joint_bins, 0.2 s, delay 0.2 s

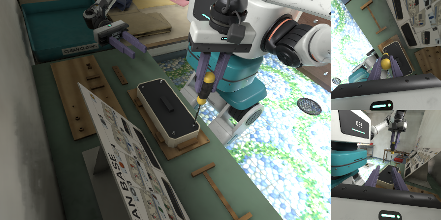R joints 74 69 -93 103 -8 69 74, 352 -123 145, -25 97 -7, 97 25 0, 44. L joints 145 47 -115 122 130 -88 128, 322 189 215, 0 0 -100, 89 -46 0, 29. Torso joints 274. Base. Camera 672 467 583, -42 -52 -74, -83 55 9

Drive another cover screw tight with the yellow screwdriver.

128 128 128 128 128 128 128 87 127 128 128 129 127 129 128 1 128 128 128 128
